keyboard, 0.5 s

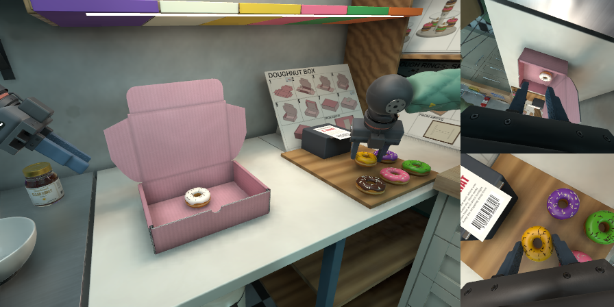R 376 301 629, 14 90 41, 94 0 -33, 55. L -266 171 375, 61 76 21, -44 10 89, 33. Base. Camera 354, -2 40 91, 100 4 0

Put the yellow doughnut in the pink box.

R> r9 x1
